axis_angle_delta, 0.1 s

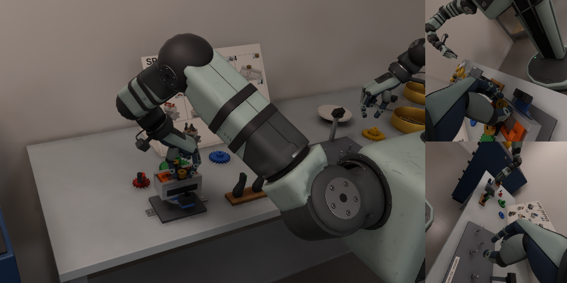R 431 -281 1018, 0 -1 -100, 42 91 -1, 10, tips 12 23 104, 12 56 105, 5 37 62, -8 34 55. L 473 260 939, 0 -1 -100, 29 96 -1, 21, tips 19 -20 104, 21 -55 105, 6 -54 105, -9 -36 47. Base. Camera -292 611 1520, 75 -42 -51, -46 -89 6

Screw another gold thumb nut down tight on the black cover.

right position: -0.1 0.0 0.1; thumb: 0.0 0.0 0.0; index: 0.0 0.0 0.0; middle: 0.0 0.0 0.0; ring: 0.0 0.0 0.0
left position: 0.0 0.1 0.0; rotation: -0.02 0.00 1.00 24.0; gripper: 3.1; thumb: -0.5 0.3 0.0; index: -0.1 -0.5 0.0; middle: 0.0 -0.6 0.0; ring: 0.0 0.2 0.6
base: 0.0 0.0 0.0
